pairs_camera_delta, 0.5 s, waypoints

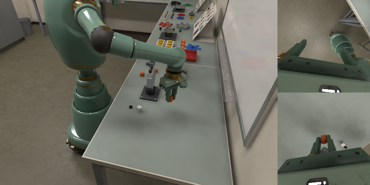R 148 25 905, 0 79 61, -85 32 -42, 21. L -192 -696 1557, 0 79 61, 26 59 -76, 110. Base. Camera 711, 0 -79 -61

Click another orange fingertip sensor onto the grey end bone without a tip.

R: position x=-8 y=-64 z=+5 rotation rx=+0.0 ry=-27.2 rz=-21.2 grip=-21 | L: position x=+0 y=+0 z=+0
